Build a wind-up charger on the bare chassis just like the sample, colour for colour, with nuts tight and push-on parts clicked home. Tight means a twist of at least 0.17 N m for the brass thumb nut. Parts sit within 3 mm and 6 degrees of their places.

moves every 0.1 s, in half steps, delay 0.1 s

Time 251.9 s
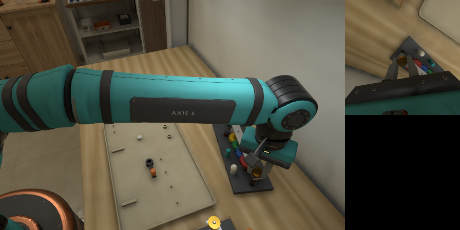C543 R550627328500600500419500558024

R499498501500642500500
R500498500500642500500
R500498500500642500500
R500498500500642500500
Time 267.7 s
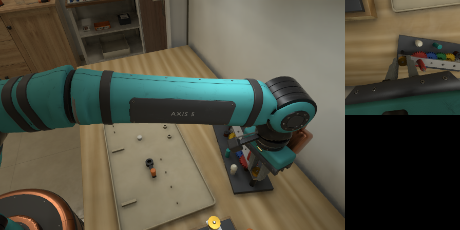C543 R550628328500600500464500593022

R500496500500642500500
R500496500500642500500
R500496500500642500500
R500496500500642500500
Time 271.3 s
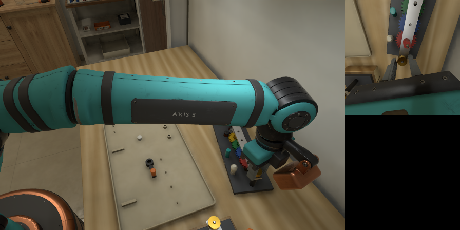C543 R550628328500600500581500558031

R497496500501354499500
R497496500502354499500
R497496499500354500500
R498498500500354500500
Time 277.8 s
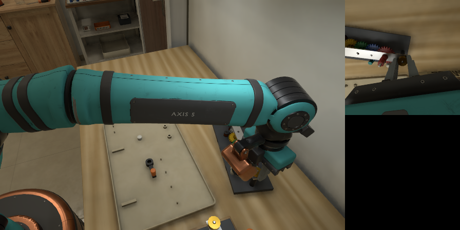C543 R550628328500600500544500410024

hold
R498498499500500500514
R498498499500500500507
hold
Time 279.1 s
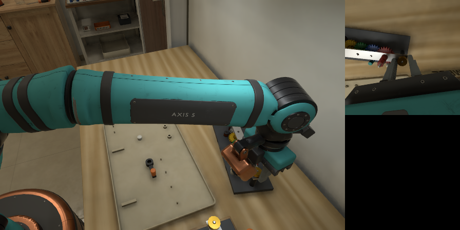C543 R550628328500600500543500410030

hold
hold
R498480499
R498462499
R487444500500490500500
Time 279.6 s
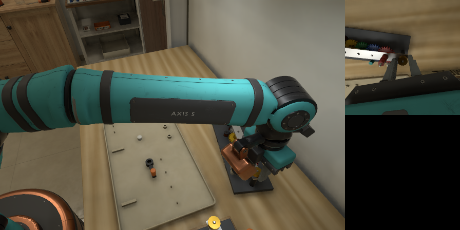C543 R550626328500600500543500410030

R474440503500480500500
R464448505500468500500
R462462507500458500500
R465480508500452500500
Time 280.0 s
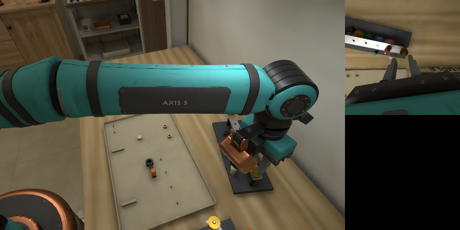C543 R546618329500600500556500417030

R468488508500450500503
R471492508500450500500
R472492510500450500496
R473494510500448500500
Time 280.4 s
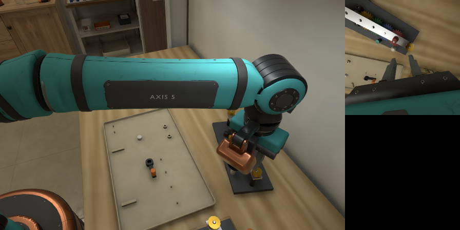C543 R542617330500600500574500433033

R471496509500448500495
R470496507499448498505
R471496506499450498500
R472498506500450500500
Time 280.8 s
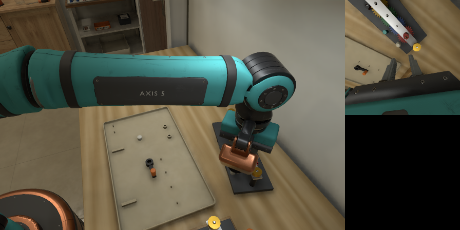C543 R538616331500600500590500457028

R472498506500450500500
R470498505500450500500
R470498504500450500497
R470498504500450500500
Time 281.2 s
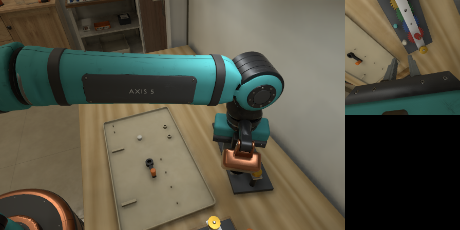C543 R533616332500600500599500483028

R470500504500450500496
R470500504500450500500
R470498504500448500500
R469500506500448500500
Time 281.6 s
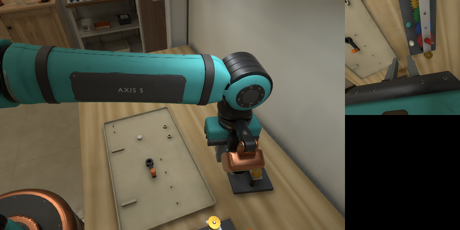C543 R529617333500600500599500511024

R471498506500448500500
R470498508500450500500
R471498508500450500497
R472500507500450500500
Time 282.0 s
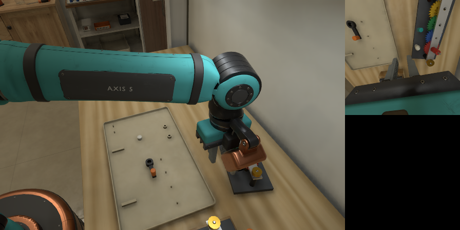C543 R524617334500600500592500539024

R473500505500450500500
R472502505500450500500
R471500505501450498500
R471500506501448498500
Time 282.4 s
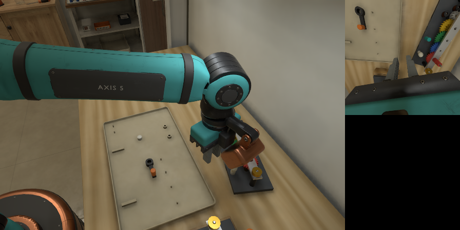C543 R520618335500600500578500563021

R471500506500448500503
R472500506500450500500
R470502505500450500496
R469502506500450500500
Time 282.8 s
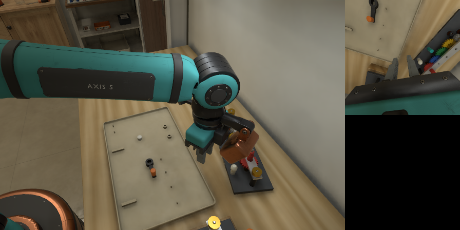C543 R516618336500600500557500582024

R470500505500450500500
R472500507500450500506
R473500504500450500500
R472500504500448500500
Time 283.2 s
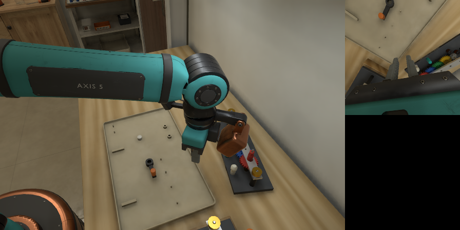C543 R511619337500600500529500596020

R470500505500448500500
R470502505500448500500
R472500504500450500500
R472500504500450500500
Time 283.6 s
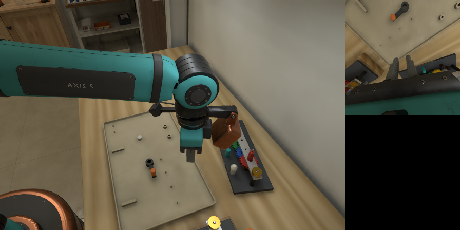C543 R507619337500600500504500600020

R472502506500450500500
R472502506500450500500
R471500506502450500500
R471498504502450500500
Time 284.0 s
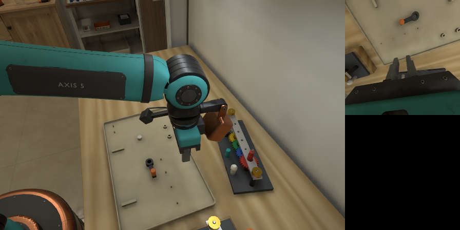C543 R503620338500600500477500597020

R472498505500450500500
R473500505500448500500
R473502506500448500500
R473502504500448500500
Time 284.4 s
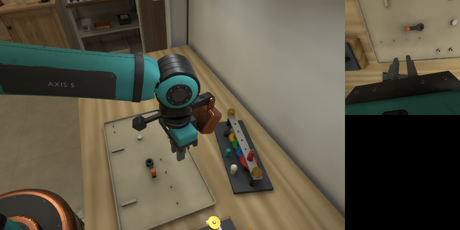C543 R499620339500600500450500587020

R472502504500450500500
R469502505500450500500
R469504506500450500500
R470504505500450500500
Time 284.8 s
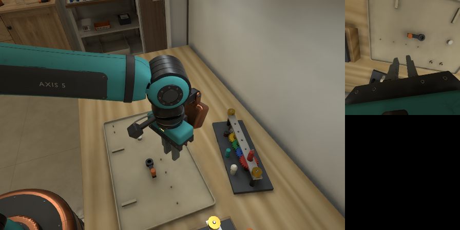C543 R495621340500600500428500570020

R473504506500450500500
R471506505500450500500
R472506505500450500500
R474506503500448500500
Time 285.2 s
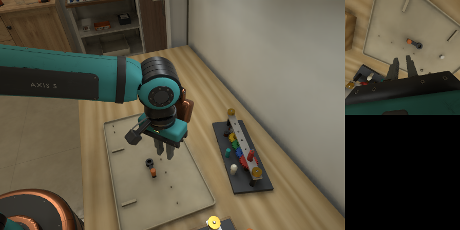C543 R490622341500600500412500547020

R475506503500448500500
R476508505501448502500
R477508505500450500500
R477508506500450500500
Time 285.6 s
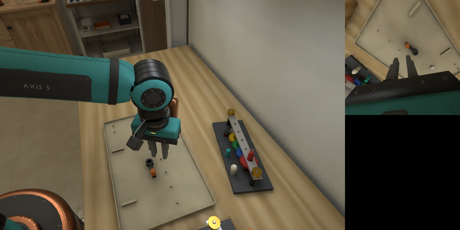C543 R487623341500600500402500520020

R476512504500450500500
R476516504500450500500
R476522503500450500500
R476524505500452500500
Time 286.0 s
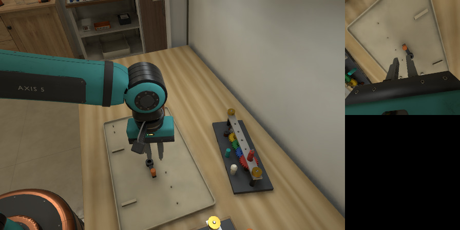C543 R483626342500600499400500492020

R475528503500456500500
R479532504500464500500
R481534502500474500500
R487526500
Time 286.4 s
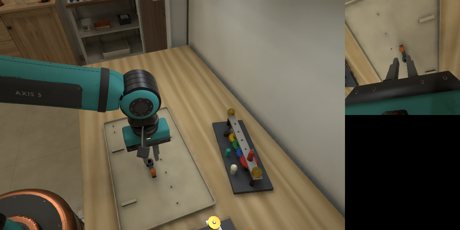C543 R480631343500600499405500469020

hold
hold
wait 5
R501498498
hold
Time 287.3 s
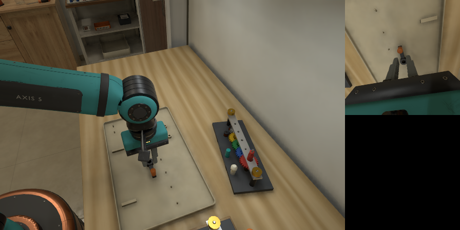C543 R479634343500600499406500465020

hold
R498498499
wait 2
R499508502
R499520502
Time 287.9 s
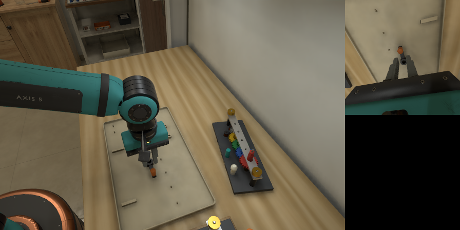C543 R479634343500600499406500465020

R499534502
R498542499
R498540499
R499536497
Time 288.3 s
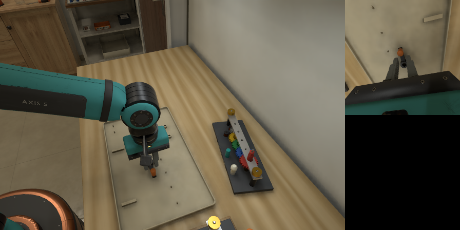C543 R479639343500600499406500465020

R501524498
R500516500
R500508500
hold
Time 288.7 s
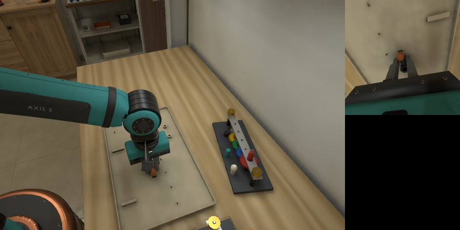C543 R479643343500600499406500465020

hold
R498498499500500500480
hold
hold
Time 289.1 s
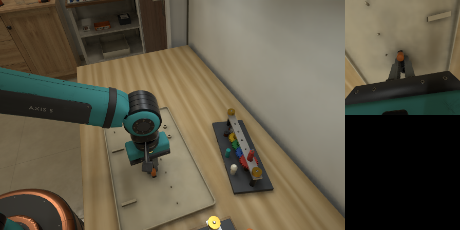C543 R479644343500600499406500465011

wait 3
R498480499500502500500
R501460498500508500500
R510442497500518500500
R518436498500530500500
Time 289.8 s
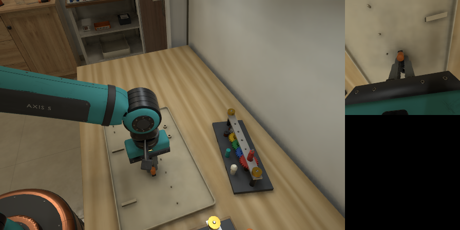C543 R480641343500600499405500467011

R528438499500540500500
R535440501500546500500
R543446501500550500500
R548452501500552500500
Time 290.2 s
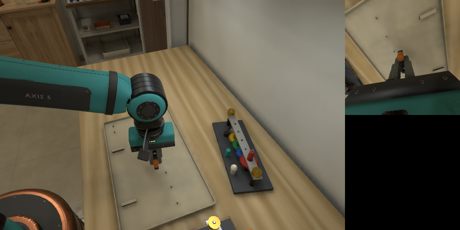C543 R485630343500600499400500492011

R552456500500552500500
R556460498500552500500
R558464498500552500500
R558468496500552498500
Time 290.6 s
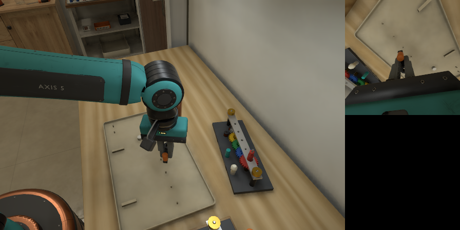C543 R493624343499600500401499517011

R556470496500552498500
R555470496499552498500
R557470498500550500500
R558474498500550500500
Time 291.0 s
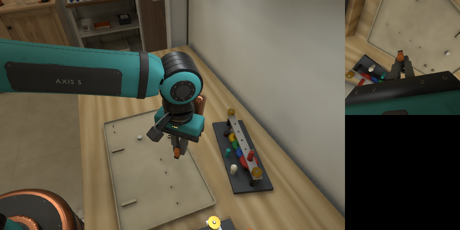C543 R502620342500600500411500545011

R557476496500550500500
R555478493500552500500
R554478495500552500500
R556478497499552498500
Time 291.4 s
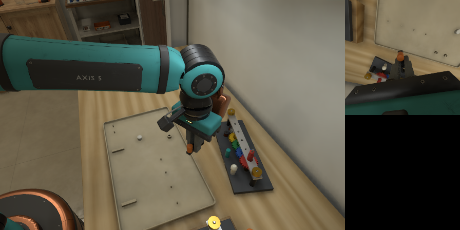C543 R511616342499600500426499568011

R558476499499552499500
R561476497498552499500
R560476497501552498500
R560478496501552498500
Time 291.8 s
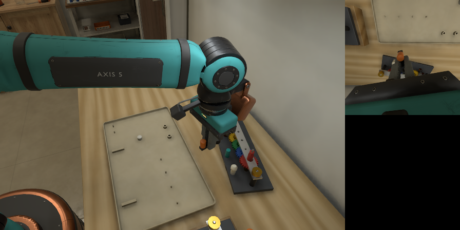C543 R521613341499600500449500586011

R559478496500552500500
R561480497500552500500
R563482497500550500500
R563490497500550500500
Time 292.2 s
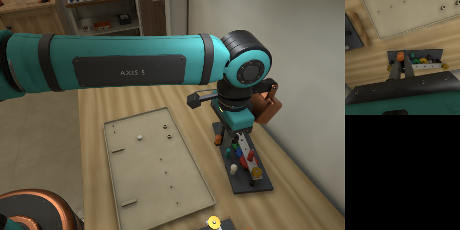C543 R531610341499600500476500597011

R564510495500542498500
R559536494500534500500
R542552495500522500500
R522556499
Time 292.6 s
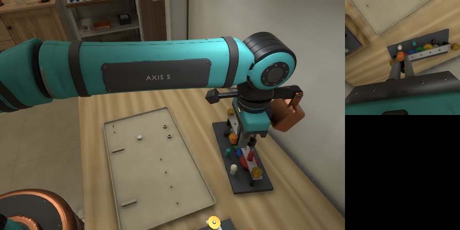C543 R541612340499600501498499600011

R506540500
R500520500
hold
hold
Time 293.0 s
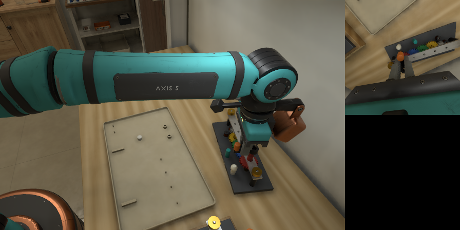C543 R543619340499600501502499600011

hold
R498500502
R498502502500498498500
R496508502
R496512502
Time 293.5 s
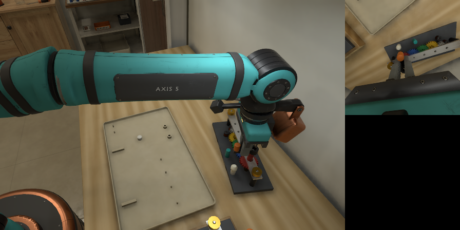C543 R543619340499600501501499600011

hold
hold
hold
R498498500
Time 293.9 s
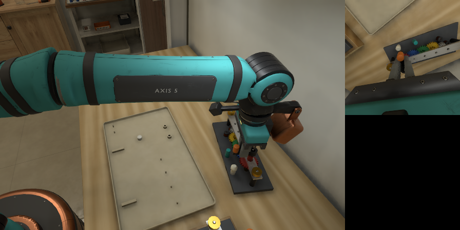C543 R543621340500600501501499600011

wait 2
R498502498500496500500
R498504496500492500500
R498506496500488500500
R500506494500486500500
R498506496500488500500
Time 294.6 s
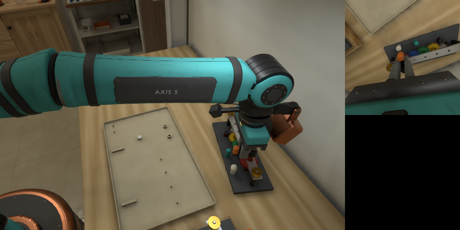C543 R543622340500600501497499600011

R498508496500490500500
hold
hold
hold
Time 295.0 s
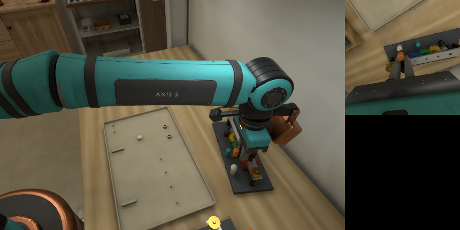C543 R543623339500600501491499600011

hold
R498500500500500500515
R498500500500500500507
hold
R498498500
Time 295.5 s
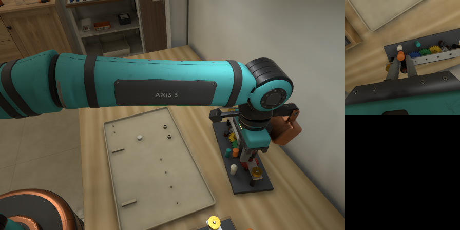C543 R543624339500600501491499600018

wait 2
R498480502
R498460504
R494430503
R485412507
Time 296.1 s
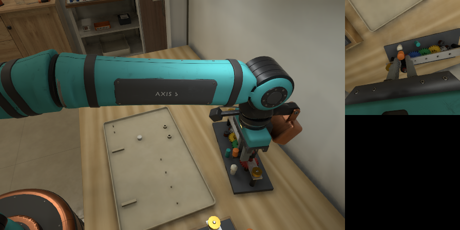C543 R543622339500600501491499600018

R458414520
R426432540500500500505
R397462553
R378490559
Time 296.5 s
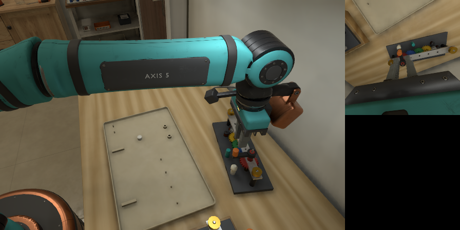C543 R538610342500600501491499600023

R372510559
R370522561
R366530562
R364536564500500500504
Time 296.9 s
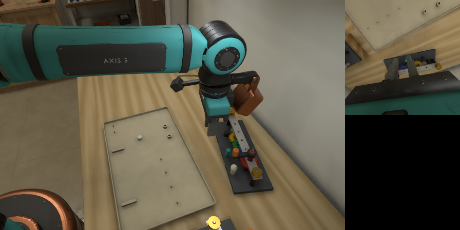C543 R519610352500600500491500600023

R364538560
R364536558
R368536556500500502497
R371538553
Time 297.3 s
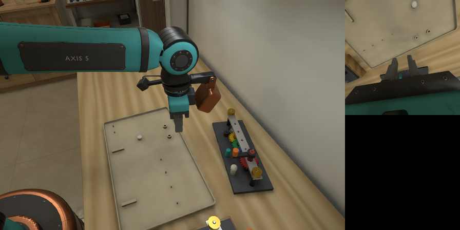C543 R497616362500600500491500600027

R377548551
R385558550
R400572545
R416580537
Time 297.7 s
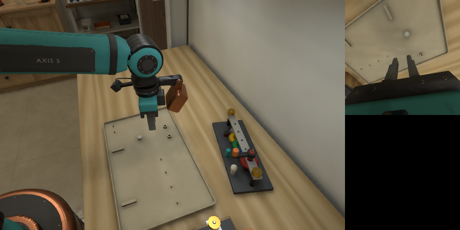C543 R478623370500600500491500600024

R442578523
R465564511
R482540504
R492520501
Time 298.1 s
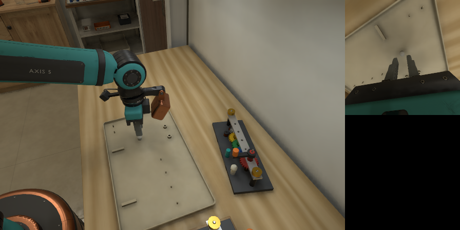C543 R467636375499600500491500600024

hold
hold
hold
R500506496
R501514494
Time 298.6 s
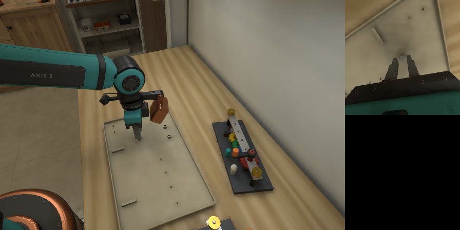C543 R466639375499600500491500600024

R501522494
R500524496
R500522496
R500516496
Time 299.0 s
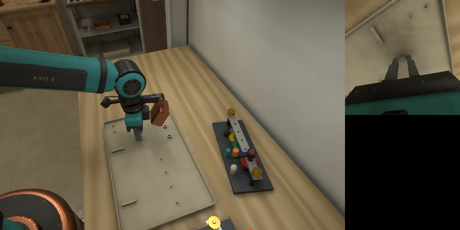C543 R467642375499600500491500600024

hold
hold
hold
R498498500500500498476
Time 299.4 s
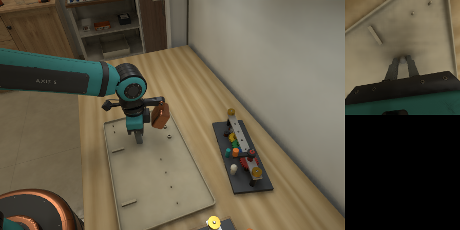C543 R467644374499600500491500600024

hold
hold
hold
hold
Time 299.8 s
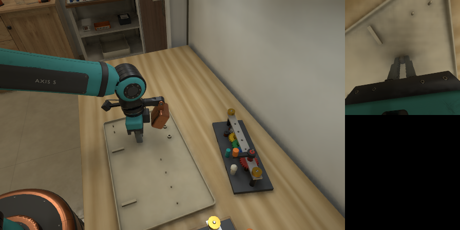C543 R467644374500600500491500600015

hold
R502480498
R508460499
R527432492
R548416484
R577414471
